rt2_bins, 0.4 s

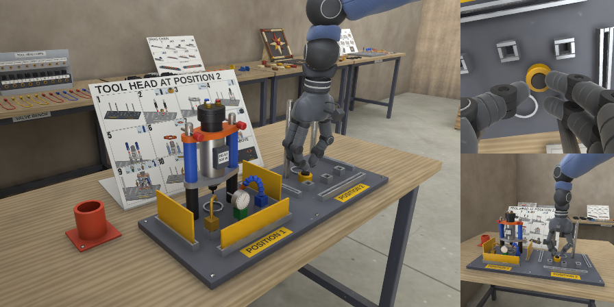R 796 -304 874, 7 -1 -100, 3 100 0, 15, tips 0 -20 176, 15 18 178, -15 18 178. Base. Camera 180 291 1213, 80 -48 -36, -51 -86 0

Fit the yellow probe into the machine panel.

0 128 129 121 128 128 128 193 128 120 128 128 137 128 128 137 128 128 128 128
